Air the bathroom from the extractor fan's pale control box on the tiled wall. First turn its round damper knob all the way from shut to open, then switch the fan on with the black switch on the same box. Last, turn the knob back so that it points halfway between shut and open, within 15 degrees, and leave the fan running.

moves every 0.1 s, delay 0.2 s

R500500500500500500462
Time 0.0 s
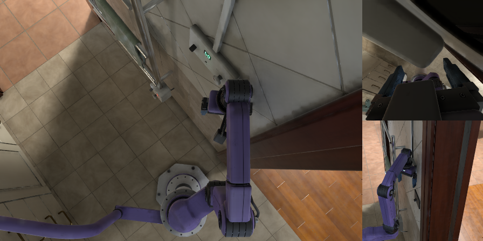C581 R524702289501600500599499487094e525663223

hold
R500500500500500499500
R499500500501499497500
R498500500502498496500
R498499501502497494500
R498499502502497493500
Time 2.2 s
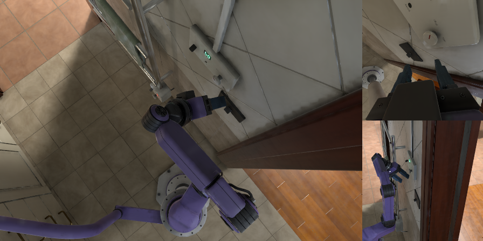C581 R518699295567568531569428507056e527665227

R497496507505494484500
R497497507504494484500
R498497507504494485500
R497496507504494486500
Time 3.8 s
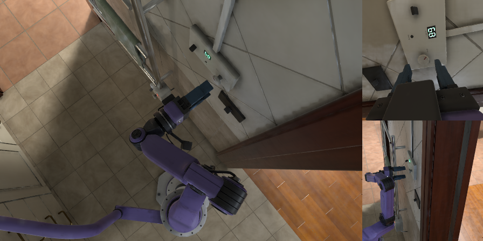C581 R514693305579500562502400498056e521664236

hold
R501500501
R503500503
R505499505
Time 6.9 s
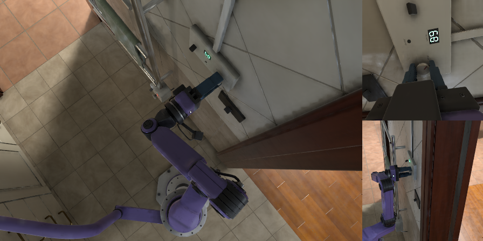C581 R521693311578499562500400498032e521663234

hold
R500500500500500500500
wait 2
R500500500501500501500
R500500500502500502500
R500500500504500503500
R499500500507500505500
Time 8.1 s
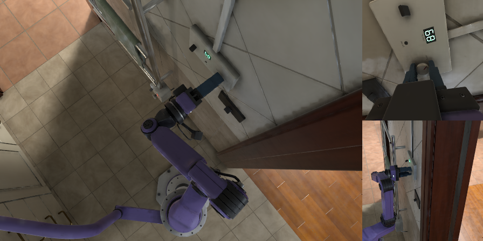C581 R521693311579499562508401488030e521664234

R499500500514500511500
R500500500515500512500
R500500500517500513500
R500500500517500513500
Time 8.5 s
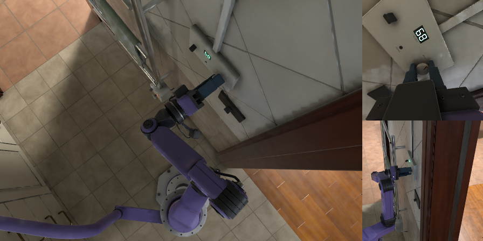C581 R521693311579499562523408469030e521664234

R500500500517500513500
R500500500518500514500
R500500500518500514500
R500500500518500514500
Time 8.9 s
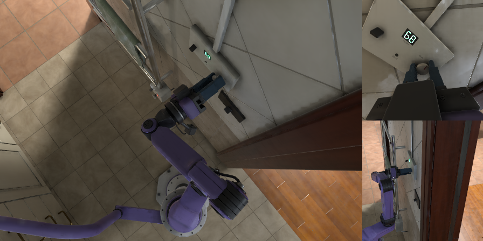C581 R521693311579499561540425447030e521664234

R500500500518500514500
R500500500517500514500
R500500500516500513500
R500500500516500512500
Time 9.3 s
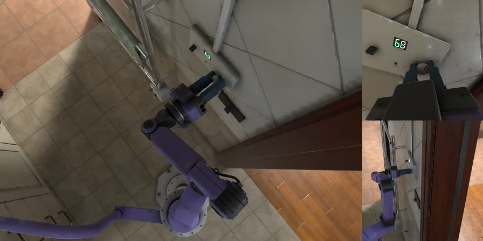C581 R521692311579499561554453430030e521664233

R501500500515500512500
R501500500513500511500
R500500500512500509500
R500500500511500508500
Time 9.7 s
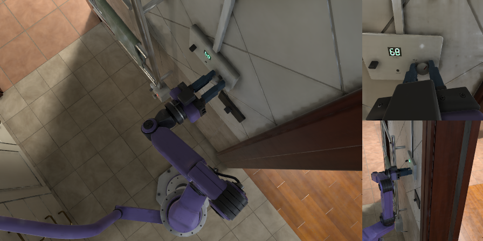C581 R522692311579500561560483422030e521664233

R500500500509500507500
R500500500507500506500
R500500500505500504500
R500500500503500503500
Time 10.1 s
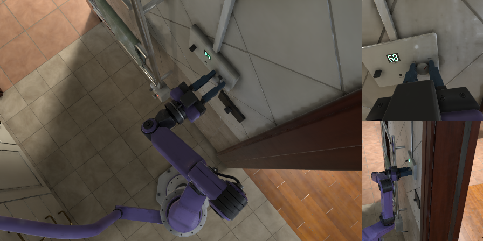C581 R522692311579500561561502421030e521664233

hold
hold
R500500500501500500522
hold
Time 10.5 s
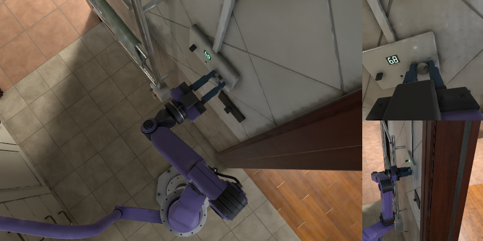C581 R522692310579500561561510421030e521664233

hold
hold
hold
hold
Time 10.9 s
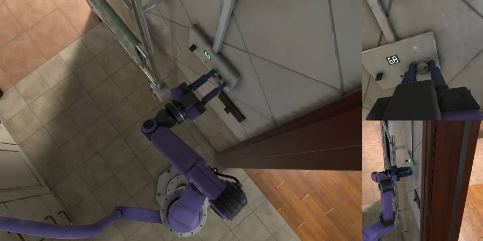C581 R522692310579500561561510421050e521664233

R498500498
R495500496
R492500495499500500500
R488501494
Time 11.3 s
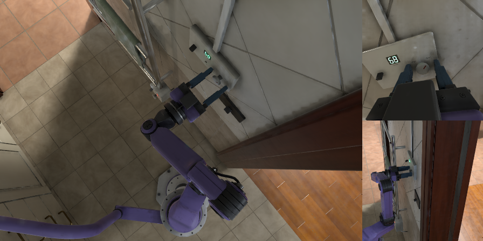C581 R521692310579500561561510421052e521664233

R488502495499500499500
R492502497
R495502499
hold
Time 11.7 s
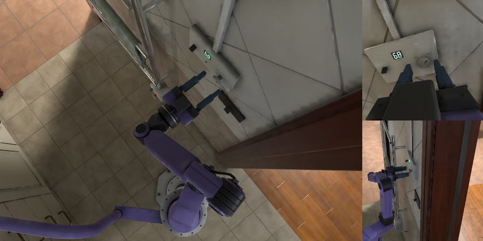C581 R516693308579500561561509421052e520664235

hold
hold
R498501503500500500493
R495502506
R490503510499500500500
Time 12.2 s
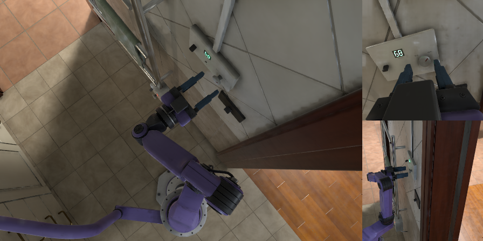C581 R516693308579500561561508421052e519664236

R486505514499500499493
R485506518499500499500
R485506520499500499493
R486505520499500499500
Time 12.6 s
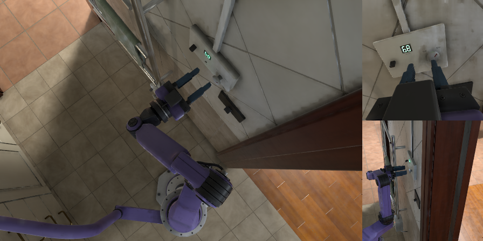C581 R511695313579500561561507421040e513663240

R487505520499499499493
R490505520499499499500
R493504519499500499493e491504515
R496503517498500499500
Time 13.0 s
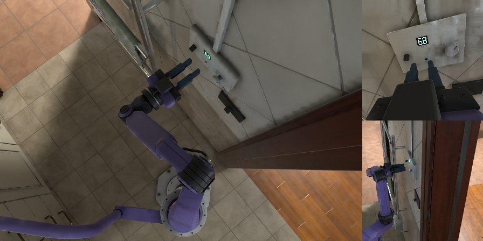C581 R505697321579500561561505421026e504663247

R499502515498500499493
R500501512
R501500509500499500496
R502500506
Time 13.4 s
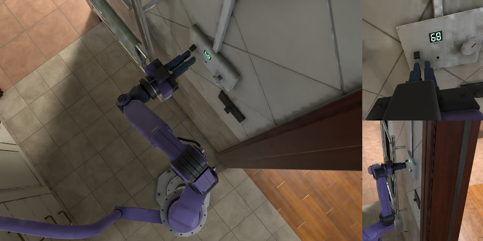C581 R504698329580500561561502420012e500665253

R502501504499500499497
hold
R500500500500500500500
hold
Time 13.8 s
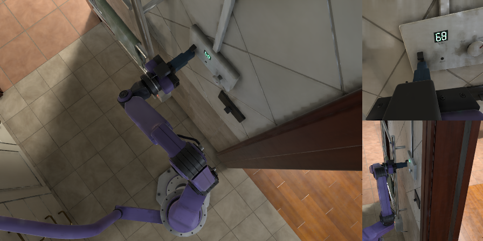C581 R504699332579500561561501421000e500665254

R500500500
hold
R500499500
R500498500
R500496500
R500495500
R500494500
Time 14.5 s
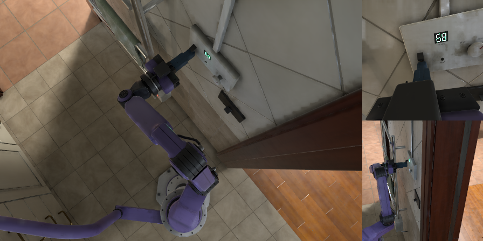C581 R504698332579500561561501421000e500665254

R500493499
R500494499
R500495500
R500496500
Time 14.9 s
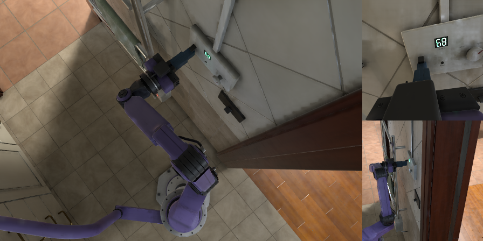C581 R504695332579500561561502421000e501665253

R500497499
hold
hold
hold
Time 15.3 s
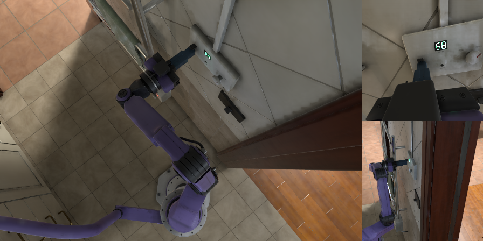C581 R504694331579500561561502421000e501665253

hold
hold
hold
hold
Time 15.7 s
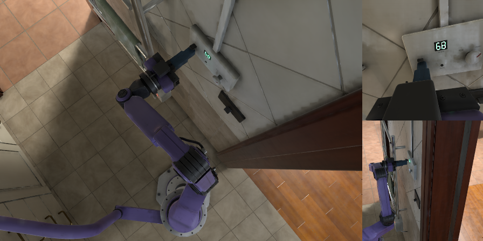C581 R504694331579500561561502421000e501665252

hold
hold
hold
hold
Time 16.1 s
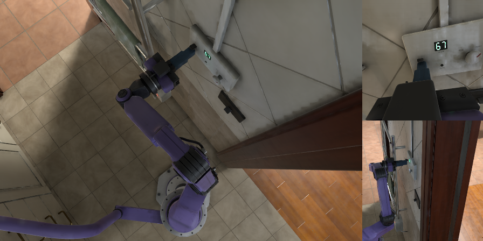C581 R504694331579500561561502421000e501665252

hold
hold
hold
hold
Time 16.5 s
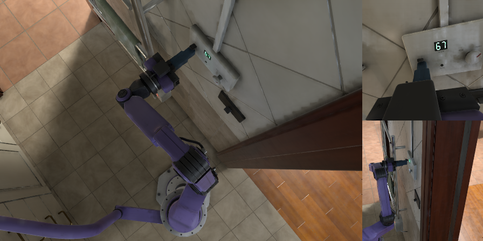C581 R504694331579500561561502421000e501665252

hold
hold
hold
hold
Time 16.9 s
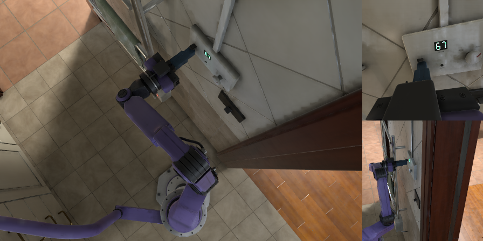C581 R504694331579500561561502421000e501665252

hold
hold
hold
hold
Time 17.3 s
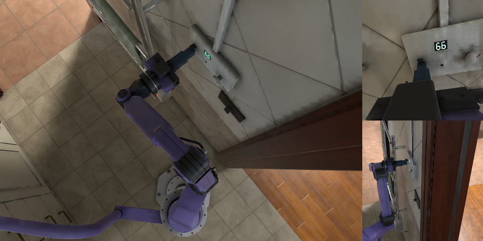C581 R504694331579500561561502421000e501665252

R499500500500500500540
R498500499500500500540
R497500497500500500540
R497500495500500500540
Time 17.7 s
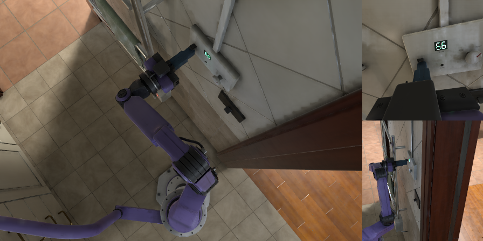C581 R504694331579500561561502421000e501665253

R497500493500500500540
R497501491500500500538
R499501489
R500499486
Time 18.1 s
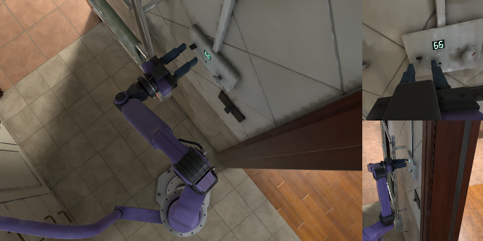C581 R502694329579500561561502421054e501665252

R501499484
R503499482
R505499481
R506500481
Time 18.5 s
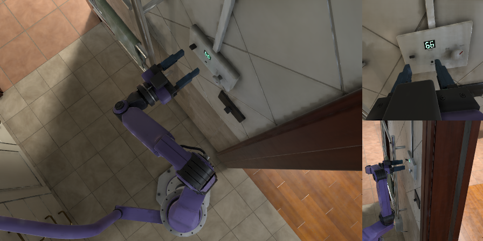C581 R503694322579500561561501421056e503664249

R508500481
R511499482
R513498484
R514498487
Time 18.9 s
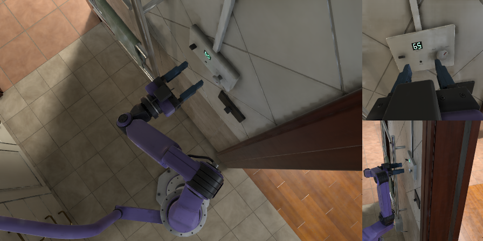C581 R505694315579500561561502421056e509663244

R515498490
R515499493
R514499497
R514499500
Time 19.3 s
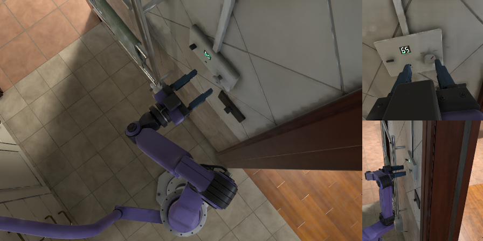C581 R512693308579500561561502421056e516663239

R514499502
R513499503
R511500505
R509500506
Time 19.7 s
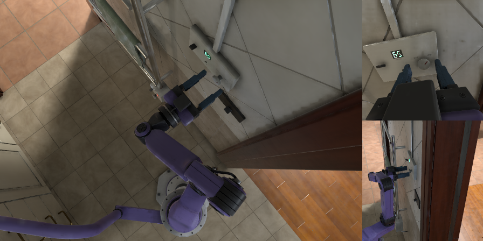C581 R518692308579500561561502421056e520664235

R505500504
R503500502
hold
R500500501
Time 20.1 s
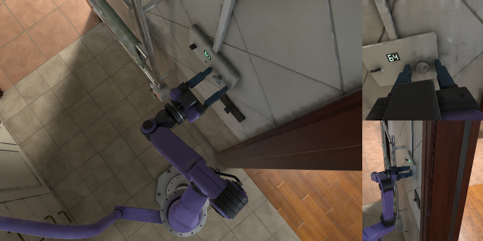C581 R521692310579500561561502421056e521664234

hold
hold
hold
hold
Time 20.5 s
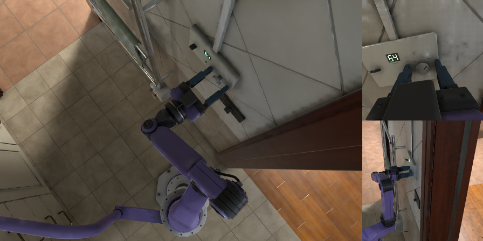C581 R522692311579500561561502421056e521664234

hold
hold
hold
hold
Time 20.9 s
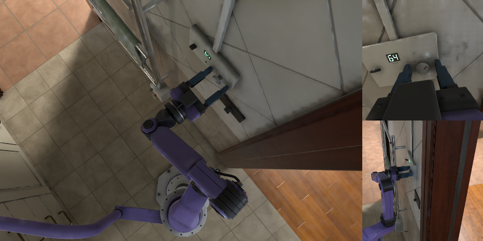C581 R522692311579500561561502421056e521664234

hold
hold
hold
hold
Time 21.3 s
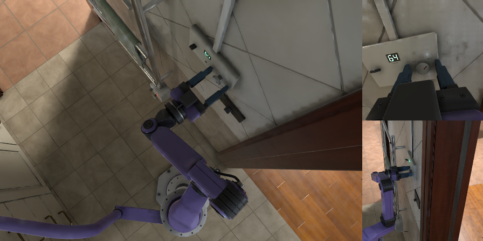C581 R522692311579500561561502421056e521664234

hold
hold
hold
hold
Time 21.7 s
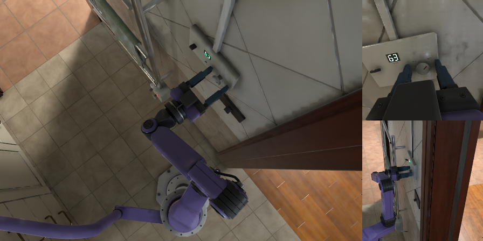C581 R522692311579500561561502421056e521664234

hold
hold
hold
hold
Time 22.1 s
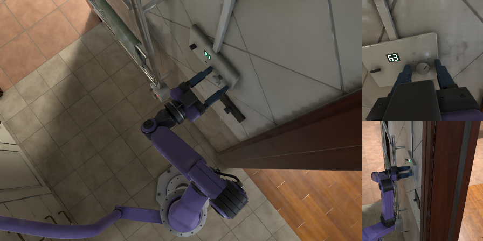C581 R522692311579500561561502421056e521664234

hold
hold
hold
R500500500500500500496
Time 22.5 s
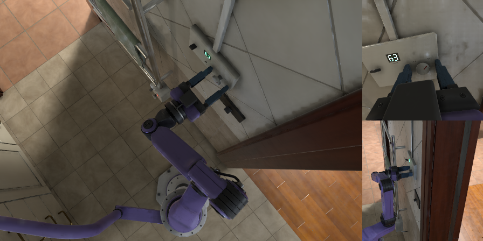C581 R522692311579500561561502421056e521664234

hold
hold
R500500500500500500496
hold
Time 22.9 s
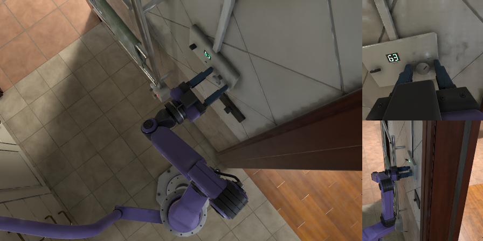C581 R522692311579500561561502421053e521664234

R500500500500500500496
hold
R500500500500500500496
hold
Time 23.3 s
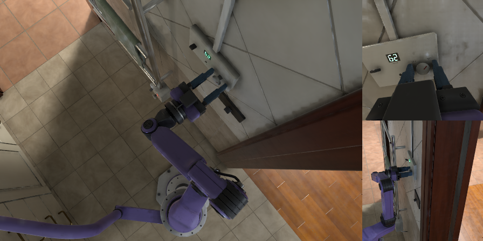C581 R522692311579500561561502421044e521664234

R500500500500500500496
hold
R500500500500500500496
hold
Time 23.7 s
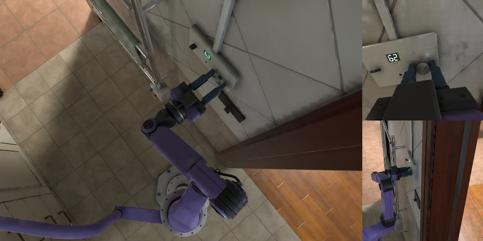C581 R522692311579500561561502421036e521664234

R500500500500500500496
hold
R500500500500500500496
hold
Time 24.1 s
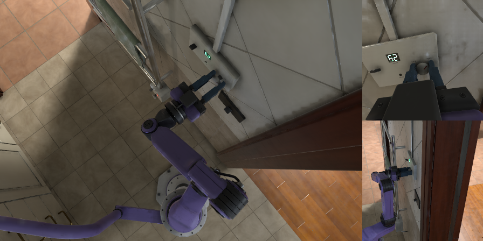C581 R522692311579500561561502421030e521664234

hold
hold
hold
hold
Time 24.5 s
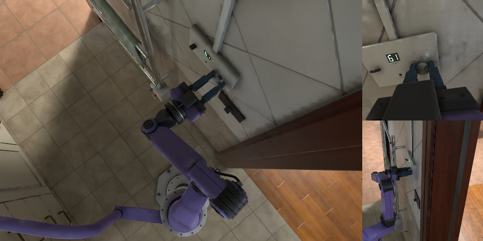C581 R522692311579500561561502421030e521664234

hold
R500500500498500499500
R500500500496500498500
R500500500494500495500
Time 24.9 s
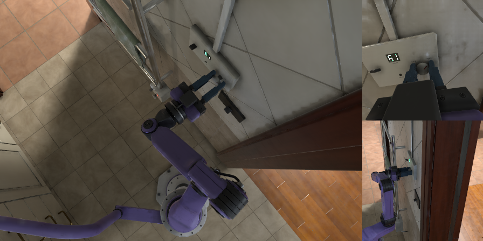C581 R522692311579500561561501421030e521664234

R500500500492500493500
R500500500490500492500
R500500500488500490500
R500500500486500489500
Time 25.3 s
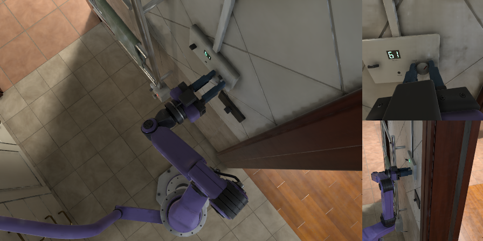C581 R522692311579500561561490421030e521664234

R500500500485500489500
R500500500485500489500
R500500500486500488500
R500500500487500489500
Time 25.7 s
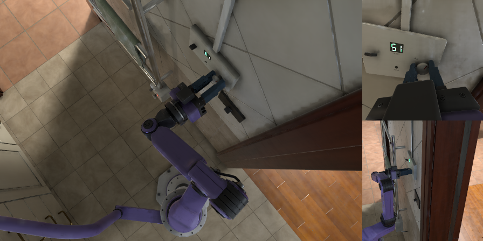C581 R522692311579500561556461427030e521664234

R500500500487500490500
R500500500489500491500
R500500500491500493500
R500500500493500495500
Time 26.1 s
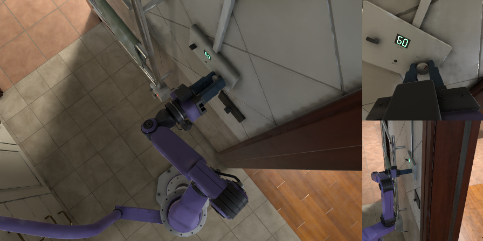C581 R521692311579499561548439437030e521664234

R500500500495500496500
hold
hold
hold
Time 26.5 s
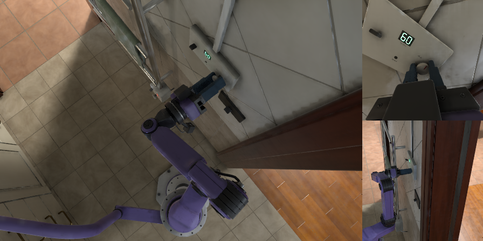C581 R521693311579499561543430444030e521664234

hold
hold
hold
hold
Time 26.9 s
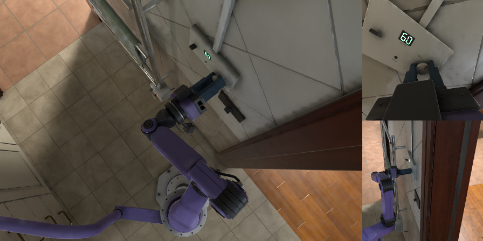C581 R521693311579499561543430444030e521664234

hold
hold
hold
hold
